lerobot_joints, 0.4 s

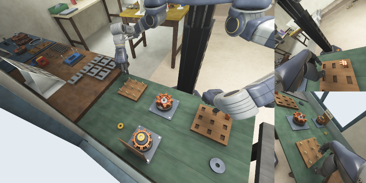R joints 102 59 -75 127 80 -83 -12, 345 -295 929, 0 0 -100, 87 50 0, 52, tips 15 14 124, 24 81 126, 6 80 125, -10 40 66, -21 39 59. L joints 48 89 -96 83 122 -104 -117, 387 228 905, -3 3 -100, 90 43 -1, 9, tips 15 -30 124, 15 -64 125, 6 -43 74, -10 -40 66, -21 -39 59. Torso joints 524. Base. Camera 780 165 1441, -46 -45 -77, -53 83 -17
{"right_j1.pos": 101.9, "right_j2.pos": 59.1, "right_j3.pos": -75.3, "right_j4.pos": 127.1, "right_j5.pos": 79.7, "right_j6.pos": -82.7, "right_j7.pos": -12.1, "right_grip.pos": 54, "right_thumb_x.pos": 15.0, "right_thumb_y.pos": 13.8, "right_thumb_z.pos": 124.0, "right_index_x.pos": 23.7, "right_index_y.pos": 80.8, "right_index_z.pos": 125.6, "right_middle_x.pos": 6.4, "right_middle_y.pos": 80.5, "right_middle_z.pos": 125.3, "right_ring_x.pos": -9.6, "right_ring_y.pos": 39.9, "right_ring_z.pos": 65.9, "right_little_x.pos": -21.5, "right_little_y.pos": 38.8, "right_little_z.pos": 59.1, "left_j1.pos": 47.8, "left_j2.pos": 89.5, "left_j3.pos": -96.2, "left_j4.pos": 82.9, "left_j5.pos": 122.4, "left_j6.pos": -103.8, "left_j7.pos": -116.7, "left_grip.pos": 9, "left_thumb_x.pos": 15.1, "left_thumb_y.pos": -30.0, "left_thumb_z.pos": 124.4, "left_index_x.pos": 15.1, "left_index_y.pos": -63.5, "left_index_z.pos": 125.1, "left_middle_x.pos": 6.3, "left_middle_y.pos": -43.4, "left_middle_z.pos": 74.2, "left_ring_x.pos": -9.6, "left_ring_y.pos": -40.5, "left_ring_z.pos": 65.7, "left_little_x.pos": -21.1, "left_little_y.pos": -39.4, "left_little_z.pos": 59.4, "t1.pos": 523.9, "forward.pos": 0.0, "left.pos": 0.0, "turn_left.pos": 0.0}

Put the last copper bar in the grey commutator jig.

{"right_j1.pos": 102.1, "right_j2.pos": 58.8, "right_j3.pos": -75.7, "right_j4.pos": 127.0, "right_j5.pos": 79.2, "right_j6.pos": -82.5, "right_j7.pos": -12.4, "right_grip.pos": 54, "right_thumb_x.pos": 15.1, "right_thumb_y.pos": 14.5, "right_thumb_z.pos": 124.1, "right_index_x.pos": 23.7, "right_index_y.pos": 80.7, "right_index_z.pos": 125.6, "right_middle_x.pos": 6.3, "right_middle_y.pos": 80.5, "right_middle_z.pos": 125.3, "right_ring_x.pos": -9.6, "right_ring_y.pos": 39.9, "right_ring_z.pos": 65.8, "right_little_x.pos": -21.0, "right_little_y.pos": 38.9, "right_little_z.pos": 58.5, "left_j1.pos": 50.1, "left_j2.pos": 95.2, "left_j3.pos": -103.1, "left_j4.pos": 86.3, "left_j5.pos": 121.3, "left_j6.pos": -105.2, "left_j7.pos": -135.5, "left_grip.pos": 9, "left_thumb_x.pos": 14.4, "left_thumb_y.pos": -29.5, "left_thumb_z.pos": 124.4, "left_index_x.pos": 14.8, "left_index_y.pos": -63.9, "left_index_z.pos": 125.1, "left_middle_x.pos": 6.2, "left_middle_y.pos": -43.5, "left_middle_z.pos": 73.8, "left_ring_x.pos": -9.6, "left_ring_y.pos": -40.6, "left_ring_z.pos": 65.7, "left_little_x.pos": -20.9, "left_little_y.pos": -39.4, "left_little_z.pos": 59.4, "t1.pos": 525.8, "forward.pos": -0.2, "left.pos": 0.2, "turn_left.pos": 0.0}
